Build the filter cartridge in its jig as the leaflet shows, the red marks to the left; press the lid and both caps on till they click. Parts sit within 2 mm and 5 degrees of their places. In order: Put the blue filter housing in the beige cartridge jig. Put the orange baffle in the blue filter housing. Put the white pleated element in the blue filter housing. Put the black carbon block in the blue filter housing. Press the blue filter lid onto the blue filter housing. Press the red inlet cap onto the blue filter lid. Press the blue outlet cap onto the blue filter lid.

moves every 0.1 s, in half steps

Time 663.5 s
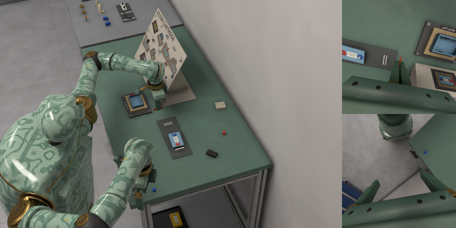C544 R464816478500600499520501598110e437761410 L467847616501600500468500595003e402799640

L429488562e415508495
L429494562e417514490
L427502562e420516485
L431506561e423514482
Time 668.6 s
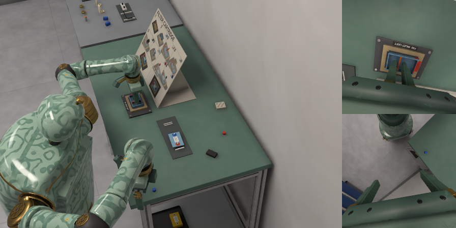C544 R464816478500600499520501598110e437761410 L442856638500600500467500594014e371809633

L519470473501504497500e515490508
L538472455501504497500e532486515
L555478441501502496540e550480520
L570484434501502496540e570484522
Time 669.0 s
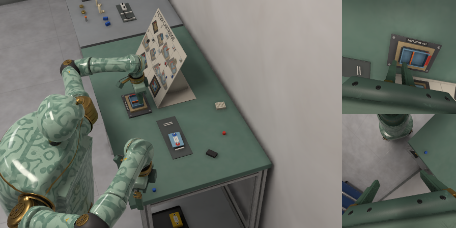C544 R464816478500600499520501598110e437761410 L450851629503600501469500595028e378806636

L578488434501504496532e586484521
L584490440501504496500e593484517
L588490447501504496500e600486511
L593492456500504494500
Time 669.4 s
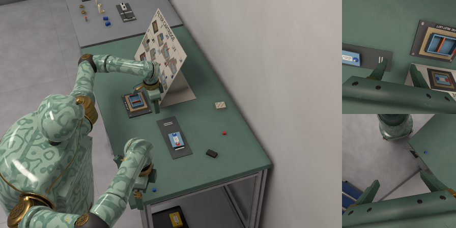C544 R464816478500600499520501598110e437761410 L468848616505600502472499596060e399802640

L598494465
L601498475501504496500
L603498487500504494500
L602500499500504494500
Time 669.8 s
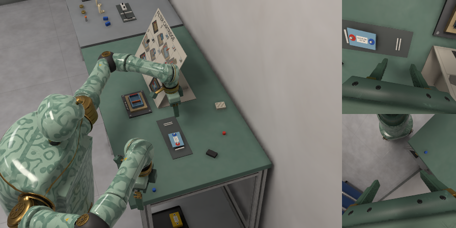C544 R464816477500600499520501598110e437761410 L490848610508600502475500597060e420798638

L604502510502504493500
L603502520502504493500
L599504530502504493500
L594508540502502493500
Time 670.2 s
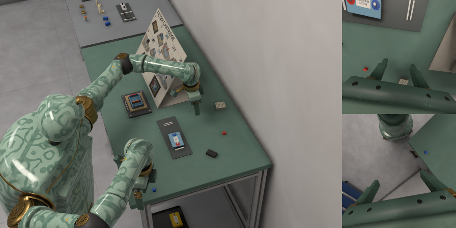C544 R464816477500600499520501598110e437761410 L513849614511599502478500597060e437797631

L591508549502502493500
L584510553502504493500
L576514556502504493500e557500455
L560516552502504493500
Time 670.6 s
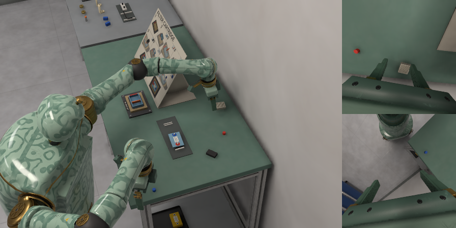C544 R464816478500600499520501598110e437761410 L531852624514599502480501598060e452797621

L545514545504504492500
L528514535504502492500
L516512524502502493500
L509510516503504495500
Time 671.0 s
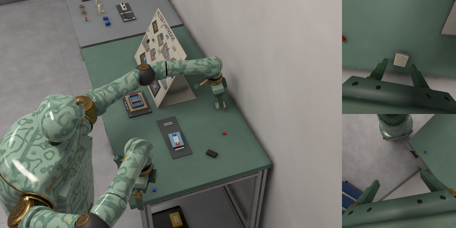C544 R464816477500600499520501598110e437761410 L539855631518598503482501598060e458799615

L504506507503504495500
hold
hold
L499498503
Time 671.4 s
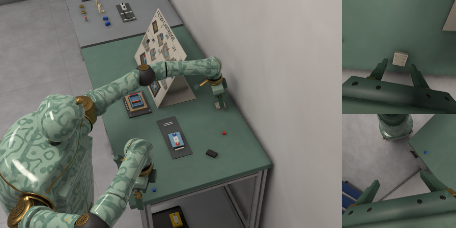C544 R464816478500600499520501598110e437761410 L540856632520598503484500599060e458800615

hold
hold
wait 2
L498504501500500500490
L498512501
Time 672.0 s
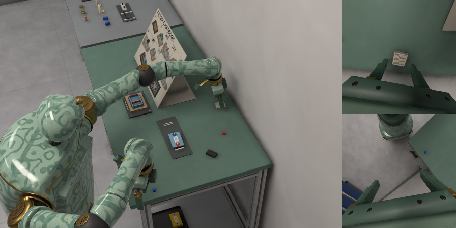C544 R464816477500600499520501598110e437761410 L539857632520598503484500599056e458800615

L500516500500498500500
L500518500
L500518500
L500516500
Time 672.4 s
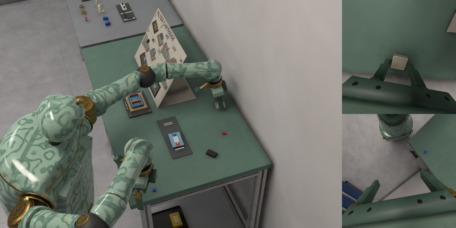C544 R464816478500600499520501598110e437761410 L540861633520598504483500599050e458802615

L500510500
hold
L498500501
L498498501499500498479
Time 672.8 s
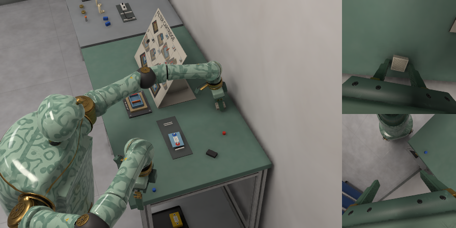C544 R464816477500600499520501598110e437761410 L540862633520598504483500599050e459802614

hold
L500498500500500500500
L499500498
hold
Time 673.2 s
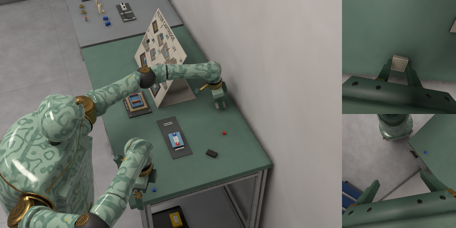C544 R464816477500600499520501598110e437761410 L540862633521598503483500599038e458802615

hold
hold
L498490501
L497478499
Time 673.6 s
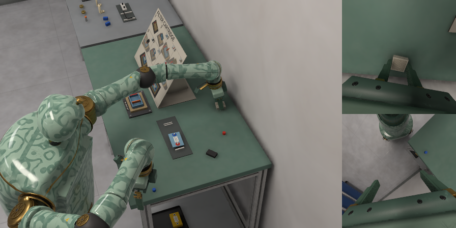C544 R464816478500600499520501598110e437761410 L540861633521598503483500599038e458802615

L491466492500498500500
L480458483
L459458469500496500500
L438464456
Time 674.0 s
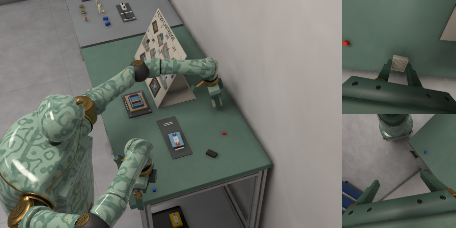C544 R464816478499600499520501598110e437761410 L533853627521598505481499598038e452799621

L419470450498498501500
L409474449499498503500
L402478455499496503500
L398484463
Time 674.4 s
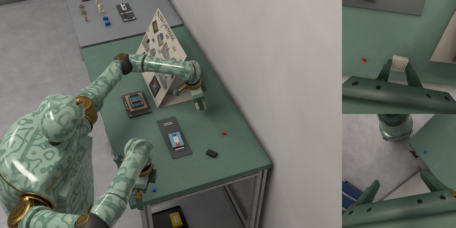C544 R464816477499600499520501598110e437761410 L514847617522597505479499598038e435797632

L395488472497498503500
L392490481497496503500
L391492492499496503500
L390496503e403516520
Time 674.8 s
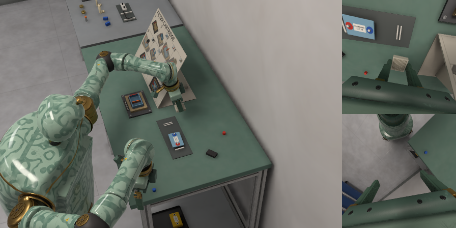C544 R464816478500600499520501598110e437761410 L490845613522597505476500597038e416798639

L390498516499498503500e399520511
L393500525499496503500e394524504
L396500537499496503500e389520495
L397502547499496503500e386522485
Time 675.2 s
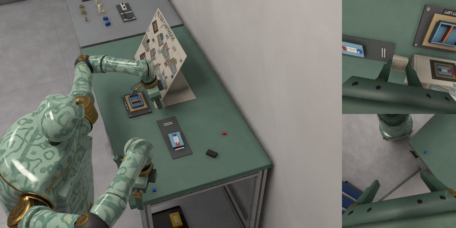C544 R464816478500600499520501598110e437761410 L467845619521598505474500597038e392803640

L402506556e392524475
L412506561501498502500e398524469
L418508567501496502500e416524465
L429508568501496502500e431522467
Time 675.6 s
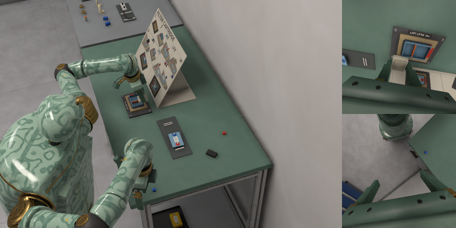C544 R464816477500600499520501598110e437761410 L449847632521598505472501596038e370809633

L441510560501496502500e449518472
L457510549501496502500e466516479
L471508536e479516486
L482508524500496500500
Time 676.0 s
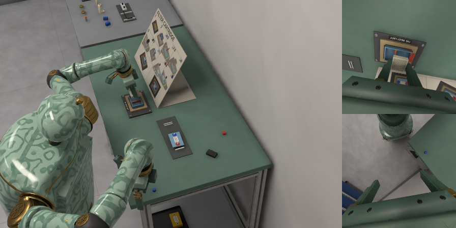C544 R464816477500600499520501598110e437761410 L440849642520598506470500595038e361813628

L490506514
L496504508500496500500
L499502503
hold
hold
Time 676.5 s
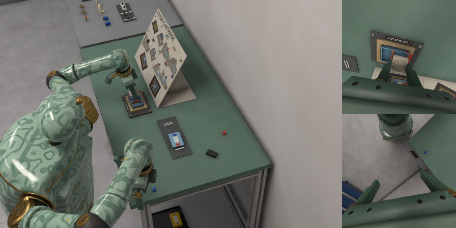C544 R464816478500600499520501598110e437761410 L440850643520598506467500595038e361814627

hold
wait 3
L498506501505500494500
L500512500505500488500
L499514498503500489500
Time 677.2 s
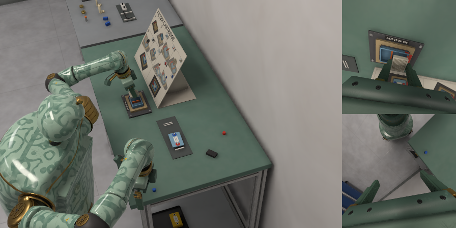C544 R464816478500600499520501598110e437761410 L440851644524597508467500595038e359818625

L499516498504500492500
L502514499503500495500
L500510500
L496504501
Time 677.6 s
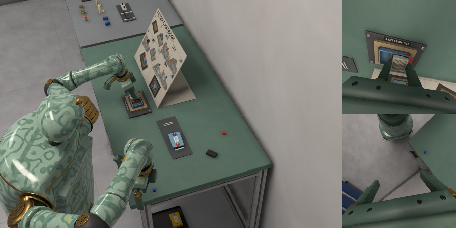C544 R464816478500600499520501598110e437761410 L440855643528596510467500595038e357822623

L494502500e501510496
L496504499497500505500
L498506501497500509500
L503506501497500511500
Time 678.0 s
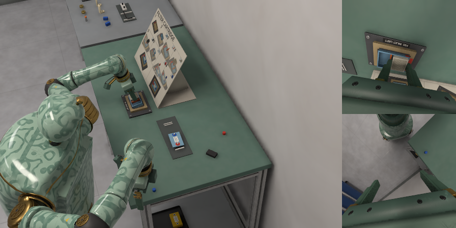C544 R464816477500600499520501598110e437761410 L439856643524597508467500595038e358821624

L504504499497500509500
L502502499498500507500
hold
hold
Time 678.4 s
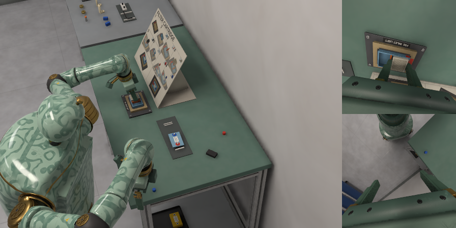C544 R464816478500600499520501598110e437761410 L440856643519598507467500595038e361818626

L500498500499500498511
hold
L500498500500500500500
hold
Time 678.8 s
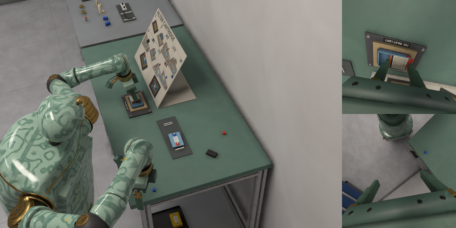C544 R464816478500600499520501598110e437761410 L440856643520598507467500595049e361818626

hold
hold
L497490499
L501480497
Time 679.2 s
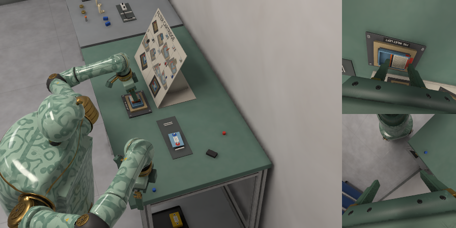C544 R464816478500600499520501598110e437761410 L440855643520598507467500595049e360817626

L513476488501506502500
L525474473499514503500e525478519
L543478455499516503500e544482526
L557484442499518504500e561476533
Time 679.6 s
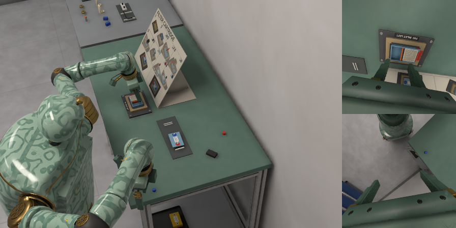C544 R464816478500600499520501598110e437761410 L447850636518598505477499597049e366813630

L566490435499518504500e570474535
L568492430499518503500e581472531
L570494430499518503500e584476528
L568496430499518503500e591478522
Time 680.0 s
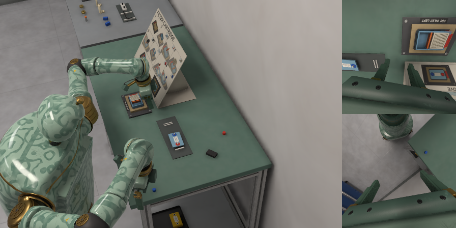C544 R464816478500600499520501598110e437761410 L462848621515599502491499600049e383807638

L568496430499518504500e598480518
L570496430499518504500e601478508
L570496430499518503500e601476502
L568500430499516503500e600482492
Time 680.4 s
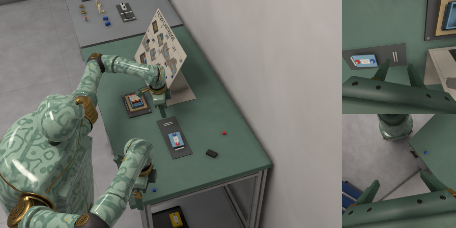C544 R464816478500600499520501598110e437761410 L478848606512599500504500600049e406802640

L570498430499518503500
L568500430499518503500
L568500430501518502500
L569502432501518502500
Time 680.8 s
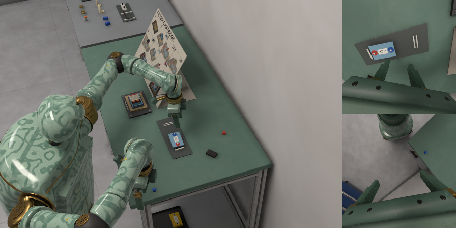C544 R464816478500600499520501598110e437761410 L493848591509600499518500598049e428797635

L569504432501518502500
L569504432501518502500
L569506432501516502500e585486442
L569508432501516502500
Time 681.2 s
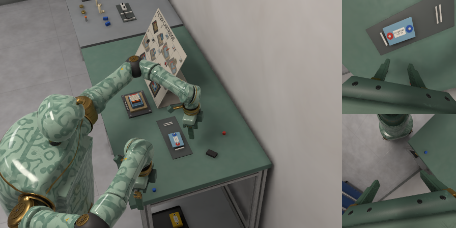C544 R464816478500600499520501598110e437761410 L509850576505600499530500595049e448795624

L567510433501518502500
L564514436501518502500
L555514447501518502500
L542516460501518502500
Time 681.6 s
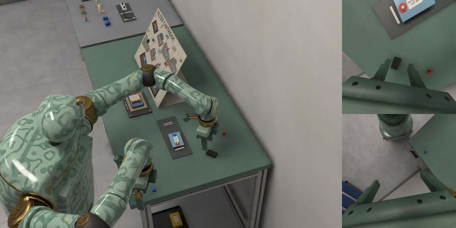C544 R464816477500600499520501598110e437761410 L522853563501600499543500590049e463795609

L528516475502518499500
L515514487502516499500
L507510496501514502500
L502506499501510502500
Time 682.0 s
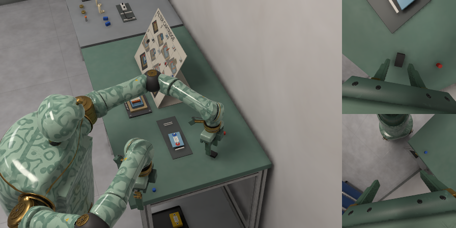C544 R464816478500600499520501598110e437761410 L525856560500600500554500584049e468797603

L501502502
L501500502
hold
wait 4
L498504501500500500488
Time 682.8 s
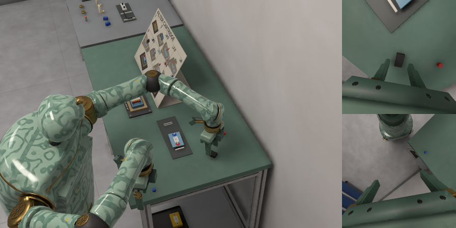C544 R464816477500600499520501598110e437761410 L526857560500600500554500584049e468797603

L498510501
L499516503
L499518503
L498518501
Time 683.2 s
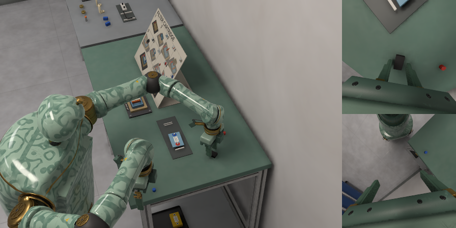C544 R464816477500600499520501598110e437761410 L525860561500600500554500584037e468799603

L498514501
L498508501
L498504501
hold
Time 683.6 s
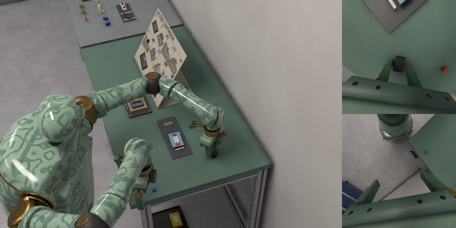C544 R464816477500600499520501598110e437761410 L525862561500600500554500584037e468800603

hold
L500498500500498500479
hold
hold
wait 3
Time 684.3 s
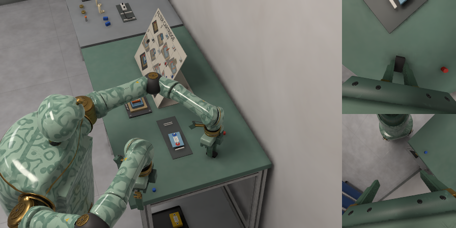C544 R464816477500600499520501598110e437761410 L525862561500600500554500584024e468800603

L498490501
L496478501500502500500
L492466507500508500500
L481456514500514500500
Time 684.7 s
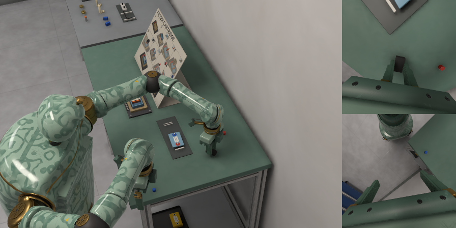C544 R464816477500600499520501598110e437761410 L525858561500600500556500583024e467798604

L462456533500522500500
L445462551500530500500
L433470561501542502500
L426476565501550502500
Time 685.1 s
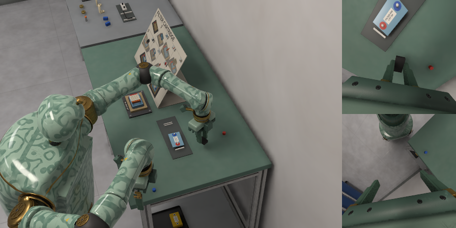C544 R464816478500600499520501598110e437761410 L514850571501600500574500568024e457796616

L425480568501554502500
L423484570501558502500
L423490570501558502500
L423492570501556502500
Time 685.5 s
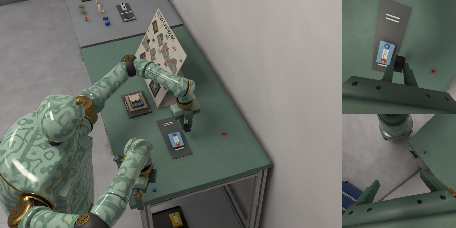C544 R464816478500600499520501598110e437761410 L497846586501600500595499531024e440797630

L423494568501556502500
L423496568501558502500
L421496571501558502500
L421498571501556502500
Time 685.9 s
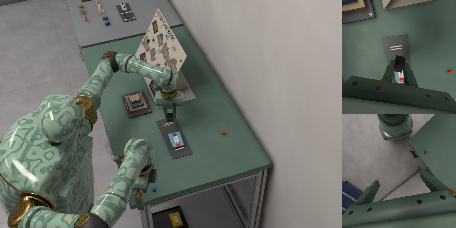C544 R464816478500600499520501598110e437761410 L480845601501600499599499489024e419798638

Re500500500 L423500570503556501500e400516516
L423502570503558501500e400526510
L423504568501558502500
L421506569501558502500
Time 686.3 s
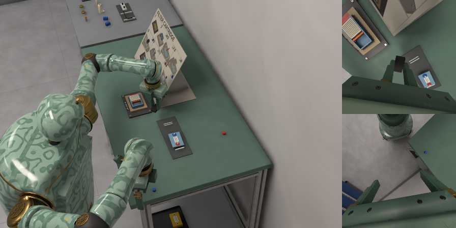C544 R464816478500600499520501598110e437760410 L464846615501600500585499448024e397802640

L425506568501556502500
L428508564501556502500e419538481
L439510555501554502500e435542480
L452510542501550502500e455536483
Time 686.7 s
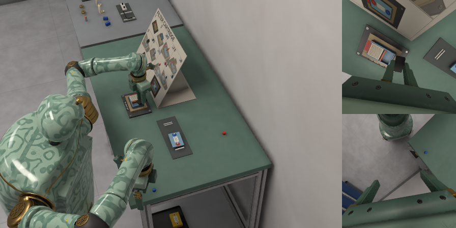C544 R464816478500600499520501598110e437761410 L449848629501600499556499417024e379810636

L466510532501540502500
L477510520500530500500
L488508510500520500500e486502496
L495504504500512500500e494494500
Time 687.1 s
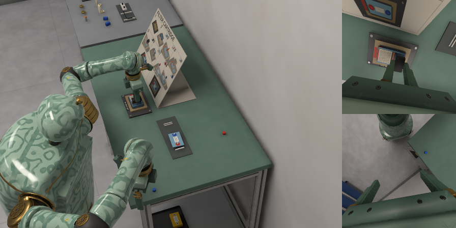C544 R464816478500600499520501598110e437761410 L443850633500600499534499406024e374814634

hold
L498500501502502499500
hold
L500500500500500500500
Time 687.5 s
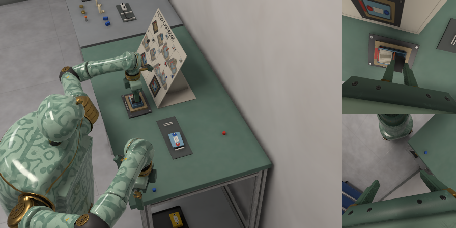C544 R464816478500600499520501598110e437761410 L443850634500600500532500405024e374814634

hold
L500498500
hold
hold
hold
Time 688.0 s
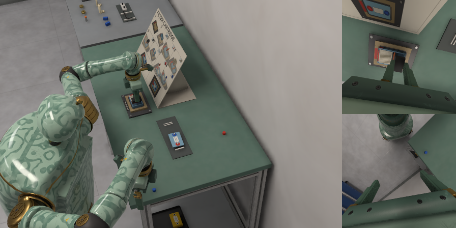C544 R464816478500600499520501598110e437761410 L443850634500600500532500405024e374814634

L498506501498500507500
L498512501495498512500
L499516503495498512500
L499516503498500507500
